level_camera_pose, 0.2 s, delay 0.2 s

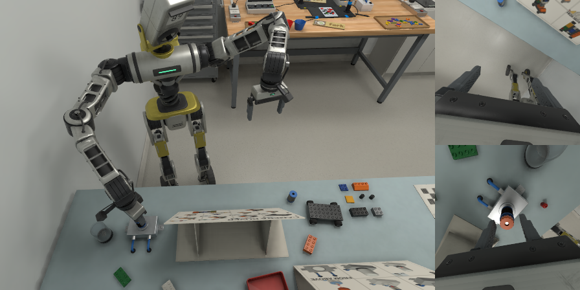R -304 845 353, 0 100 0, -79 0 61, 51. L 168 614 652, 0 100 0, -95 0 -30, 110. Base. Camera 958, -1 77 63, 100 1 0
R424711338500600500421500561051 L542654413500600500405500470110 B500500500

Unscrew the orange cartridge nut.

R424711338500600500498500600051
